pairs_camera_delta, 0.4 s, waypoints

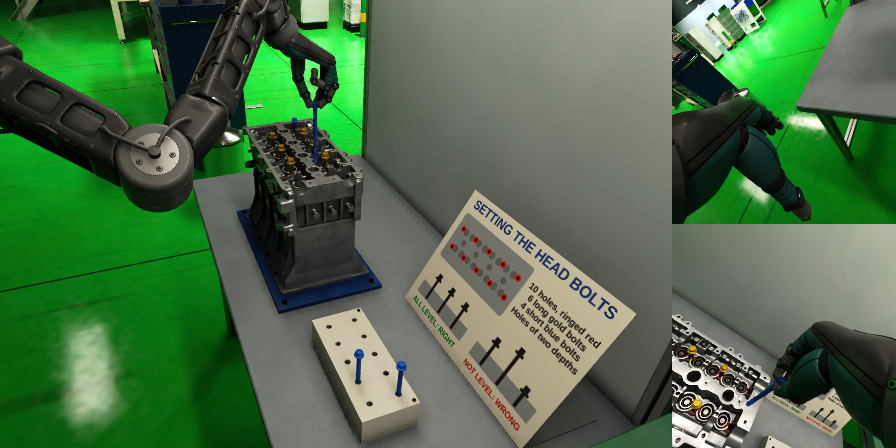R -44 -244 981, 1 84 54, 93 -21 30, 4, tips 14 38 124, 24 56 125, 6 58 125, -10 43 55. L -596 -162 1404, 0 84 54, -31 51 -80, 96, tips 15 12 123, 21 -106 124, 4 -106 125, -13 -107 122. Camera 782, 0 -84 -54

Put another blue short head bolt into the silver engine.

R: position x=-74 y=-75 z=+118 rotation rx=+0.4 ry=+0.0 rz=-0.2 grip=-4 thumb thumb_x=+2 thumb_y=+13 thumb_z=-4 index index_x=-2 index_y=-7 index_z=-3 middle middle_x=+0 middle_y=-9 middle_z=-4 ring ring_x=+0 ring_y=+0 ring_z=+0 | L: position x=+0 y=+0 z=+0 rotation rx=+0.0 ry=+0.1 rz=+0.0
